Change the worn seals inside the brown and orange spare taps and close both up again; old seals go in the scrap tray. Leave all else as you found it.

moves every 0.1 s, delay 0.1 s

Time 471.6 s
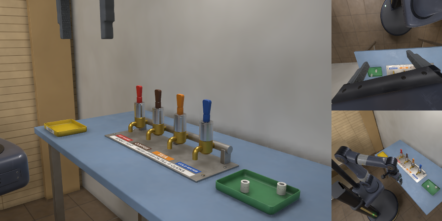C513 R464499399501600500422500562110e382427412

hold
B502498494
B507493480
B512487462
B516482449
B518480444
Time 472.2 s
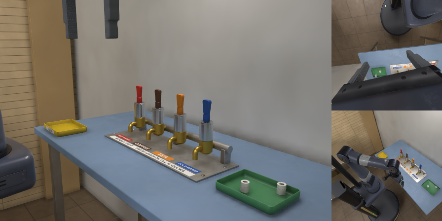C513 R470499391501600500428501570110e390427413

B518481446
B514485457
B509490472
hold
hold
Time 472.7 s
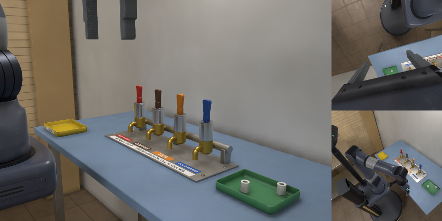C513 R479499379501600500439500579110e401427412

hold
hold
hold
R505501511500503501460
R509501524500507501460
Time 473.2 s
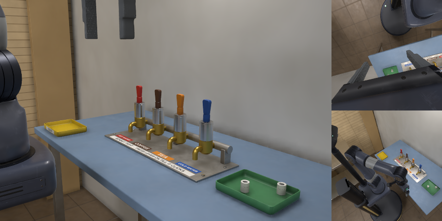C513 R479499381500600500440500580107e401427411

R514502538499513500460
R517503549500518500460
R518504555500522500467
R518504558500526500500
R517504560500529499500
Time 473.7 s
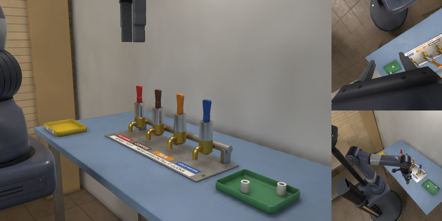C513 R488501408499600499472501596062e405427408

R515504560501531499500
R514505561501533499500
R513506560501534499500
R511506560501535499500
R510506562501537499500
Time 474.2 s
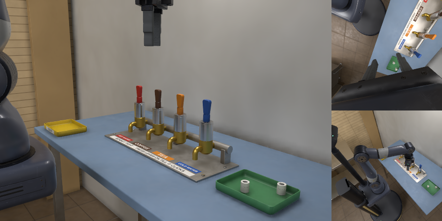C513 R495503441500600499534501594056e418427412

R508507562501537500500
R507508562501536500500
R505510561500535499500
R503511561500535499500
R501512561501534499500
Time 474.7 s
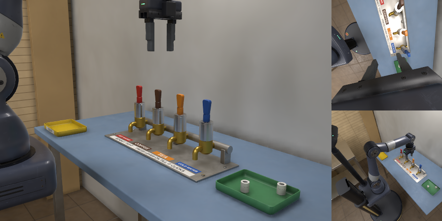C513 R498509479500600499589501546056e432431426

R500514559501531499500
R497519558501529499500
R495523556501527499500
R494528548501523500500
R494531537501518500500
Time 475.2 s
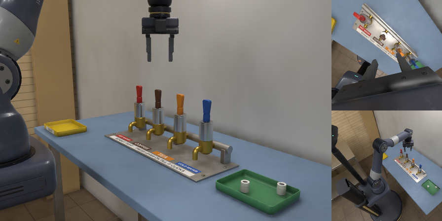C513 R495522508499600499600501498056e441441445

R495530523501513499500
R497524510501508499500
R499513502501504500500
hold
hold
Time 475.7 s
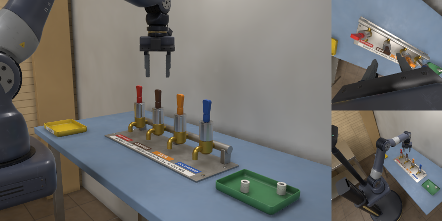C513 R494530513500600500599500488056e444445451

hold
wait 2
R500499498
R500498497
hold
hold
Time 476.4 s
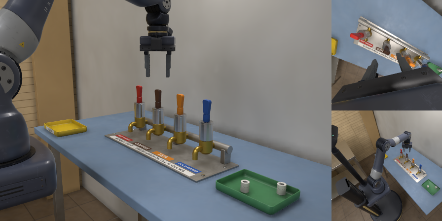C513 R495530513500600500599500488056e444445451

hold
R499509500
R499520501
R500527501
R500530500
R500530500
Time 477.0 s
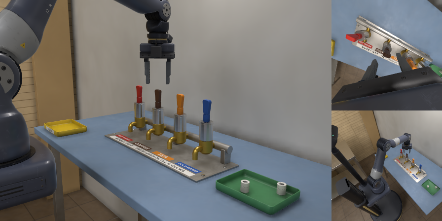C513 R495539513500600500599500488056e446448454

R499531499500499500500
R499530498
R500529498
R500526499
R500519499
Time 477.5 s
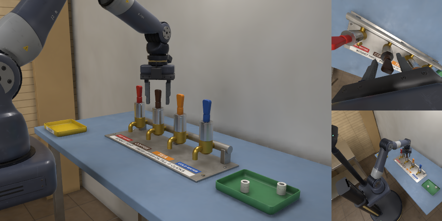C513 R495557513500600499599500488056e450453459

R499510499
hold
hold
R500499498500500500460
R500499498500500500460
